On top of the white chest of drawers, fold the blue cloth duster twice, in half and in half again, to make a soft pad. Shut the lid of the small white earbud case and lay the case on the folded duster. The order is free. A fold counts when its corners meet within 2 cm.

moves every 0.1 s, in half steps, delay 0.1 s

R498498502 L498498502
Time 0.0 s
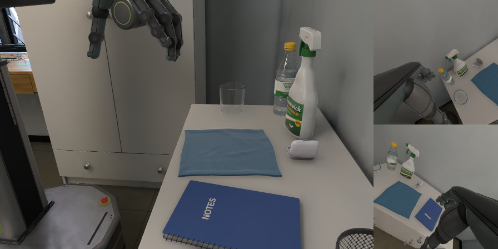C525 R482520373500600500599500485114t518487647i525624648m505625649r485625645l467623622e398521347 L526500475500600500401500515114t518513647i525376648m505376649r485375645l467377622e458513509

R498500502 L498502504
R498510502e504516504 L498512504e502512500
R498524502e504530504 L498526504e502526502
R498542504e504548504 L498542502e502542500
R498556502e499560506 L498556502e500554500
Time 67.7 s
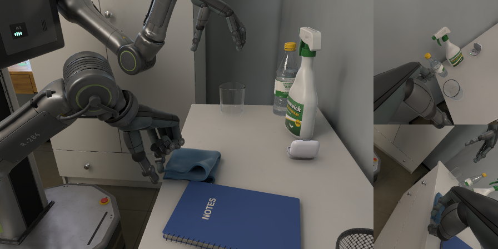C525 R487583380524597490539500592011t517531648i525569649m508552589r489548578l474546571e394566352 L526538476500600500401500515114t518513647i525376648m505376649r485375645l467377622e458551509

R500496500
hold
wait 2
R498496496
R499496490
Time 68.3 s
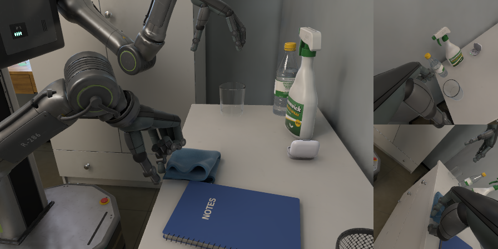C525 R488583379524597490539500592011t517531648i525569649m508552589r489548578l474546571e394566352 L526538476500600500401500515114t518513647i525376648m505376649r485375645l467377622e458551509

R499494484
R498492480
R496490478
R496484474
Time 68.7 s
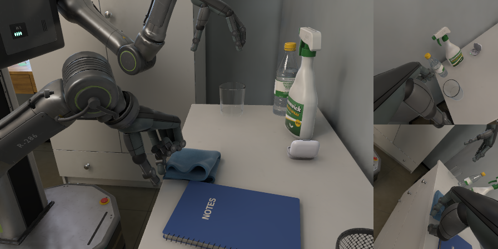C525 R488583377524597490538500592011t517531648i525569649m508552589r489548578l474546571e394565351 L526538476500600500401500515114t518513647i525376648m505376649r485375645l467377622e458551509

R499470470
R505454468
R504458476498498498500
hold
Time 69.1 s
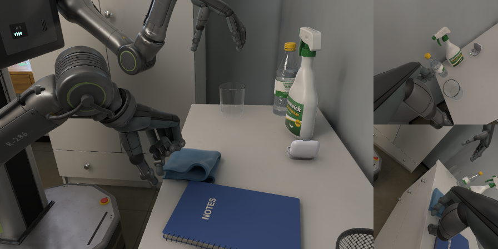C525 R488579372524597490538500592011t517531648i525569649m508552589r489548578l474546571e393561346 L526538476500600500401500515114t518513647i525376648m505376649r485375645l467377622e458551509

hold
R500494502500500500500
R500496502
hold
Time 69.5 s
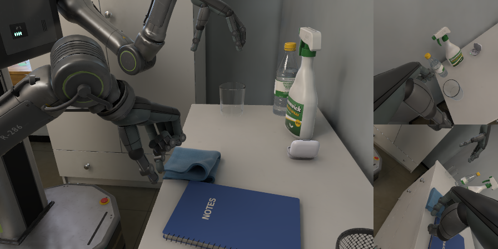C525 R488576370525596490538500593011t517531648i525569649m508552589r489548578l474546571e394558344 L526538476500600500401500515114t518513647i525376648m505376649r485375645l467377622e458551509

R511498513496502502500
R533500535490502505500
R554504549483502509500
R564514552481500508500
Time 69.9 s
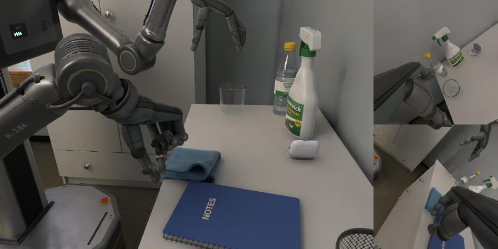C525 R490576371524596488538502592011t517531648i525569649m508552589r489548578l474546571e397559347 L525538475500600500401500515114t518513647i525376648m505376649r485375645l467377622e458551509

R559518539483500507500
R544516522
R534510507
R526504496
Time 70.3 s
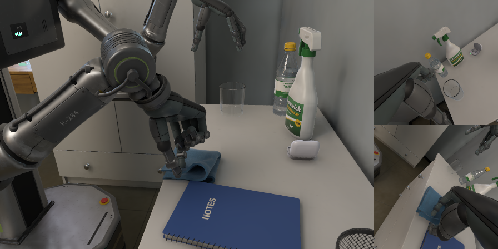C525 R500579378519596480538511592011t517531648i525569649m508552589r489548578l474546571e411563359 L526539476500600500401500515114t518513647i525376648m505376649r485375645l467377622e458551509

R525500494
R523498494
R516498495
R510496497 L498498502
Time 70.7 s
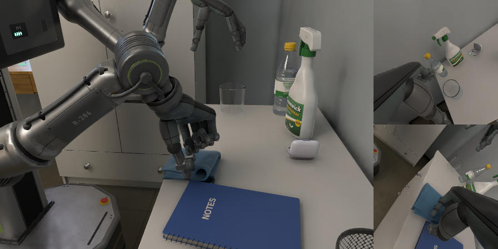C525 R504580377519596479538512592011t517531648i525569649m508552589r489548578l474546571e414562361 L526538476500600500401500515114t518513647i525376648m505376649r485375645l467377622e458551509

hold
hold
R498498502
hold
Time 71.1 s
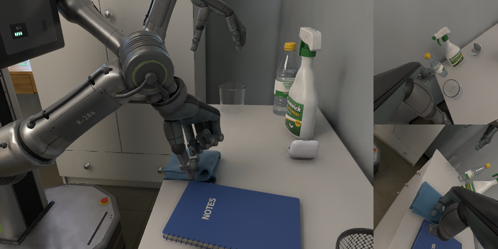C525 R506580376519596479538512592011t517531648i525569649m508552589r489548578l474546571e415561361 L526538475500600500401500515114t518513647i525376648m505376649r485375645l467377622e458551509

R498498502
R502498500
R508498497
R512498495
R513496493
R512486495
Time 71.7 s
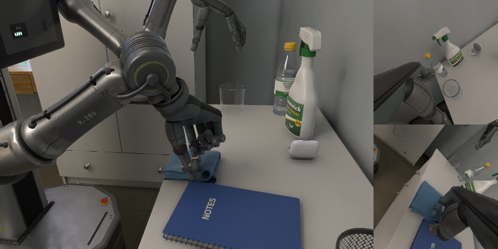C525 R507580375519596479538512592011t517531648i525569649m508552589r489548578l474546571e416560361 L526538475500600500401500515114t518513647i525376648m505376649r485375645l467377622e458551509

R512470497500502502500
R514442501508510505500
R518424506515516509500
R514434505515516509500
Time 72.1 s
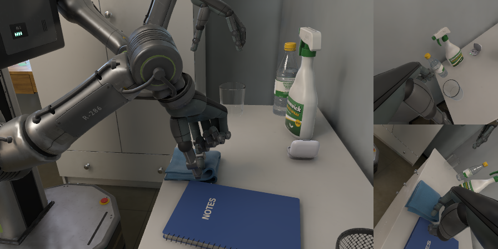C525 R509576375518596480539512591011t517531648i525569649m508552589r489548578l474546571e419558361 L526538475500600500401500515114t518513647i525376648m505376649r485375645l467377622e458551509

hold
hold
R498494502
hold
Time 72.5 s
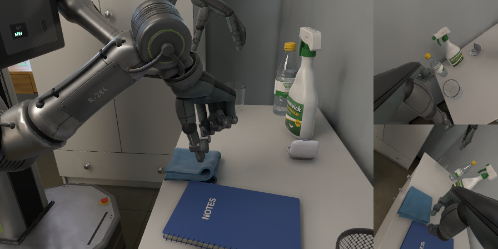C525 R511569375513598485545507589011t517531648i525569649m508552589r489548578l474546571e423552359 L526538475500600500401500515114t518513647i525376648m505376649r485375645l467377622e458551509

hold
R524488502504514504500t501501500i495509501
R548478504509528509500t500498500i494513500
R570468504513540511500t500494500i495515500
R578466507515544511500t500490500i497513500
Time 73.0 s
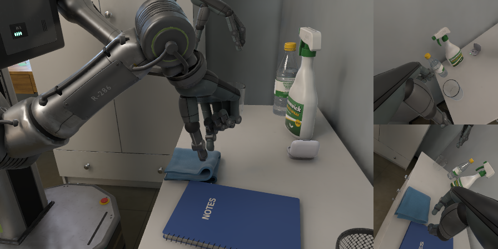C525 R514567375510599487550507586015t518531648i521577650m508552589r489548578l474546571e425551360 L525538475500600500401500515114t518513647i525376648m505376649r485375645l467377622e458551509

R578466507515544511500t500489500i498512500
R576468507515544511500t500489500i499511500
R574472506515544509500t500489500i499511500
R574476508515546507500t500489500i500511500
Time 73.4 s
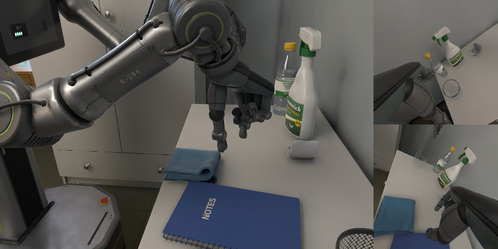C525 R526563376500600495569504572035t518519648i518593649m508552589r489548578l474546571e435543365 L526538475500600500401500515114t518513647i525376648m505376649r485375645l467377622e458551509

R573482510517546508500t500492500
R571486510517546508500
R569490512518546506500
R567494514516544505500
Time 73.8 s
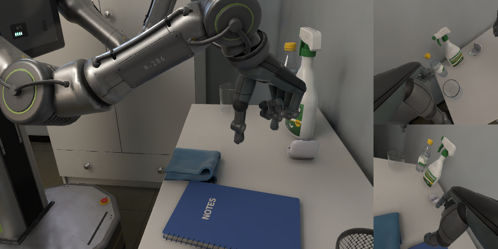C525 R538560377494600505585503553051t518508648i518604649m508552589r489548578l474546571e443535369 L526538475500600500401500515114t518513647i525376648m505376649r485375645l467377622e458551509

R565498516516544503500
R563502515518544504500
R561508517518546502500
R561510519518546500500
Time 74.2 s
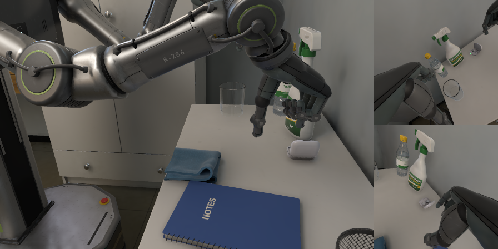C525 R549560380492598517595502531052t518508648i518604649m508552589r489548578l474546571e449529374 L526538476500600500401500515114t518513647i525376648m505376649r485375645l467377622e458551509

R559514519518546500500
R559514519518546498500
R556518521518546498500
R552518521518542498500
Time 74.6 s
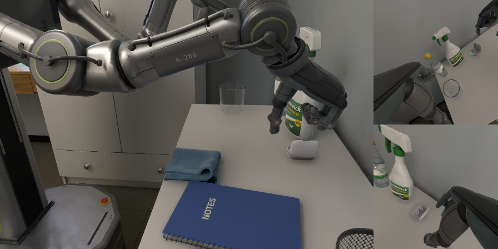C525 R559562383497596529600501506052t518508648i518604649m508552589r489548578l474546571e453526379 L526538475500600500401500515114t518513647i525376648m505376649r485375645l467377622e458551509

R537512515512530497500
R519504512506518497500
hold
hold
